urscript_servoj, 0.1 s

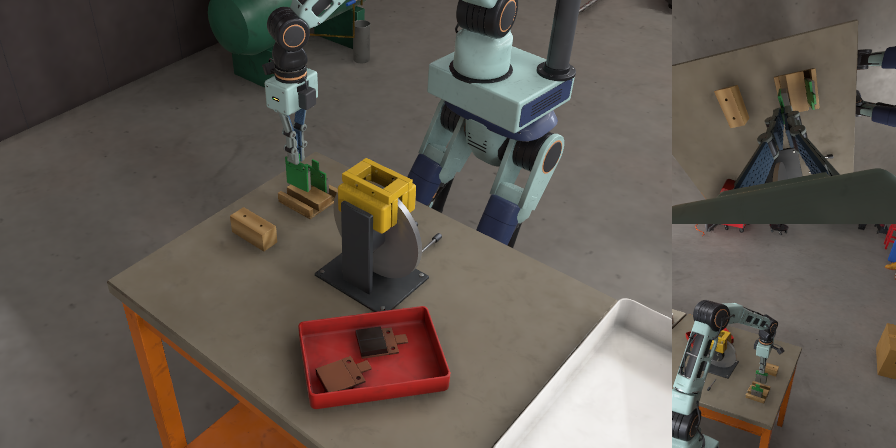R joints -8 34 -23 95 16 53 61, 546 -74 948, 0 0 -100, -99 -15 0, 4. Torso joints 355. Camera 1369 983 1839, -51 -58 -63, -74 67 -2
servoj([-0.1483, 0.5992, -0.3951, 1.6618, 0.2712, 0.9318, 1.0684])
rq_move(247)
set_torso([0.355])

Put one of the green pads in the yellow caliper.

servoj([-0.1378, 0.5450, -0.3400, 1.6382, 0.2167, 0.9942, 0.8817])
rq_move(255)
